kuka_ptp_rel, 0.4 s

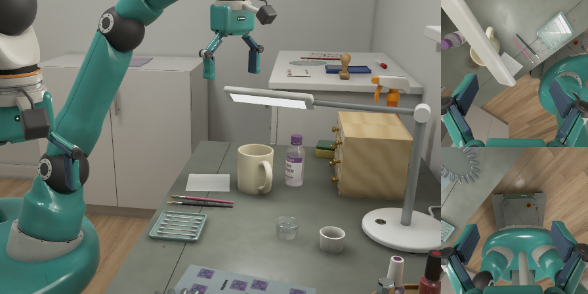R joints -39 45 39 -16 108 36, 481 33 934, 0 0 -100, 0 -100 0, 96. L joints 18 5 51 -21 115 -28, 332 459 1016, 0 1 -100, 1 -100 -1, 96. Torso joints 274. Camera 1049 -83 1189, -77 55 -33, 58 81 0

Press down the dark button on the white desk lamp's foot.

R: PTP_REL {A1 0.01, A2 0.07, A3 -0.12, A4 0.00, A5 0.05, A6 -0.02}
L: PTP_REL {A1 -6.44, A2 0.87, A3 0.75, A4 -3.43, A5 -1.13, A6 6.89}
